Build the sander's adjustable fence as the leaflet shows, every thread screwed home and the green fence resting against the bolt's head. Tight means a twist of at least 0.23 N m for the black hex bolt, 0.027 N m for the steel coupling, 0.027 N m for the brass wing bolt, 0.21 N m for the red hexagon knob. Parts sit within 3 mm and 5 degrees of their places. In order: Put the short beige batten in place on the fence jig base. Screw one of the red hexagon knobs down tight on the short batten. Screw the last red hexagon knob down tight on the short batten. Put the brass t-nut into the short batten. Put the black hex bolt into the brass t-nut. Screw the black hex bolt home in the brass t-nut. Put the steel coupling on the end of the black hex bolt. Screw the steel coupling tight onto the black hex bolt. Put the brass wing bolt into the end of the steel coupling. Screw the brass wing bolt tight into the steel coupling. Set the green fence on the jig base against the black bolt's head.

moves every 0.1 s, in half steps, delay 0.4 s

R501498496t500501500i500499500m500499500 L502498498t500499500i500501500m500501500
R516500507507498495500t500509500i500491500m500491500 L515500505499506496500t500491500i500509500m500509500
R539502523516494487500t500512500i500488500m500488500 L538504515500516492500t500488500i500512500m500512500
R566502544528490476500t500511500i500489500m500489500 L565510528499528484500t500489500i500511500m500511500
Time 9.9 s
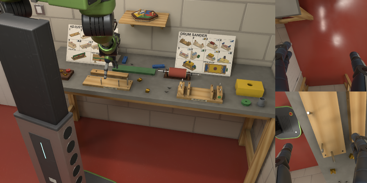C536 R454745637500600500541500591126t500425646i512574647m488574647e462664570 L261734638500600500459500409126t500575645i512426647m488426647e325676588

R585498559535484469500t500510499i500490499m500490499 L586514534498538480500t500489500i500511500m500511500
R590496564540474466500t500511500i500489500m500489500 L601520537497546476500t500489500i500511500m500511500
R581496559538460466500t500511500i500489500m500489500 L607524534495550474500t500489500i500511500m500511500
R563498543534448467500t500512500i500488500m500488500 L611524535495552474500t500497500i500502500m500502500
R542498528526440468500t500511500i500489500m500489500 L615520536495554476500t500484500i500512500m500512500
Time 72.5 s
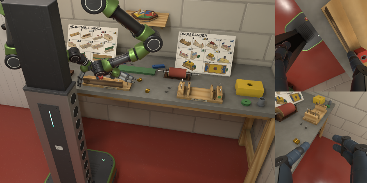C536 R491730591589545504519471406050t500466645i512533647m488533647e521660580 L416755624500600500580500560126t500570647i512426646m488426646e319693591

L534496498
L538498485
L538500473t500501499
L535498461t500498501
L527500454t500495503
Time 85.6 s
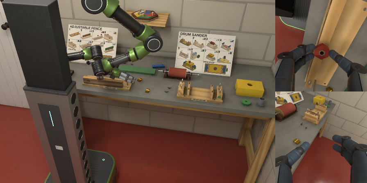C536 R491730592589545504519470406050t500466645i512533647m488533647e521660580 L436754637499600500500500600030t500526646i512479647m488478646e352694599

Lt500469486i500525489m500523490
L498498500500508498500t500467484i500528487m500526488
L498496498500522498500t500473488i500524490m500522491
L498496498500538498500t500478492i500520493m500518493
L498496500500546500500t500476491i500521492m500519493
L500496498502550500500t500473489i500521491m500522491
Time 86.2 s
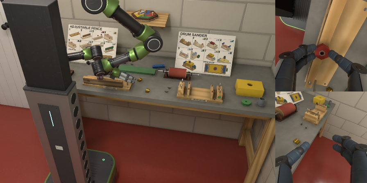C536 R491730592589545504519470406050t500466645i512533647m488533647e521660580 L436755637499600500500500600025t500524644i512482646m488481646e352694599

L500496498502550500500t500470486i500523490m500525489
L500496496502552498500t500469485i500523489m500526488
L500496496500552498500
L500496496500546498500
L500496496500536498500
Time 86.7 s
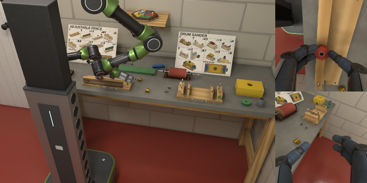C536 R491730592589545504519470406050t500466645i512533647m488533647e521660580 L435755637499600500527500596023t500523644i512485646m488482646e348695599

L502496496500526498500
L502496496500522498500
L502496494500520498500
L498498498500498500500
hold
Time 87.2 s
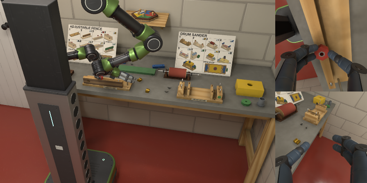C536 R491730592589545504519470406050t500466645i512533647m488533647e521660580 L435755638499600500555500583022t500523644i512486645m488482646e343695598

hold
hold
hold
L498498498
hold
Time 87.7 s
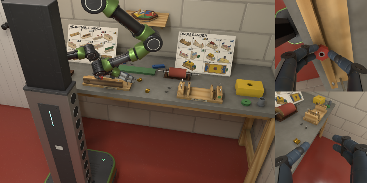C536 R491730592589545504519470406050t500466645i512533647m488533647e521660580 L435755638499600500558501582022t500523644i512486645m488482646e342695597

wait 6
Li500521490m500527487
Lt500484494i500511496m500514495
Lt500501500i500501500m500501500
Lt500501500i500499500m500499500
Lt500502500i500497500m500498500
Lt500503500i500496500m500497500
Lt500508500i500487500m500490500
Lt500510501i500483500m500489500
Lt500506501i500487500
Lt500501501i500494500
Li500499501
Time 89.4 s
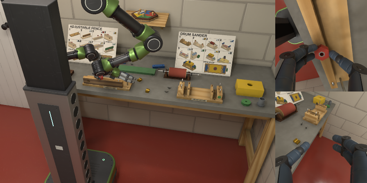C536 R491730592589545504519470406050t500466645i512533647m488533647e521660580 L435754638499600500558501582028t500526644i512483646m488479646e343695597

hold
hold
R502502498510508500500e498504472 L498494500
R510508498530522498500e491514418 L498484500
R516514496548534497500e478524370 L498472500
R522516494558540493500e458530341 L498464500
